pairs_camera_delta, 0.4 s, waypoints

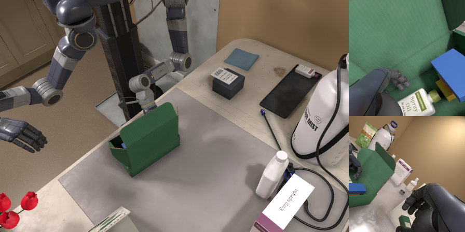R -459 91 898, 50 65 57, 82 -15 -55, 31, tips 15 24 125, 21 70 126, 4 69 125, -13 70 121, -28 72 109. L -84 88 1139, 0 73 69, -61 -55 58, 66, tips 15 -6 124, 24 -87 126, 6 -87 125, -10 -40 66, -22 -39 58. Base. Camera 1719, -6 -64 -76

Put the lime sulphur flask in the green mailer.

R: position x=+0 y=+0 z=+0 grip=+1 thumb thumb_x=+0 thumb_y=+0 thumb_z=+0 index index_x=+0 index_y=+0 index_z=+0 little little_x=+0 little_y=+0 little_z=+0 | L: position x=+8 y=-67 z=-36 rotation rx=-0.1 ry=-1.3 rz=-1.5 grip=+1 thumb thumb_x=+0 thumb_y=+0 thumb_z=+0 index index_x=+0 index_y=+0 index_z=+0 middle middle_x=+0 middle_y=+0 middle_z=+0 ring ring_x=+0 ring_y=+0 ring_z=+0 little little_x=+0 little_y=+0 little_z=+1 | base forward=+0 left=+0 turn_left=+0.0
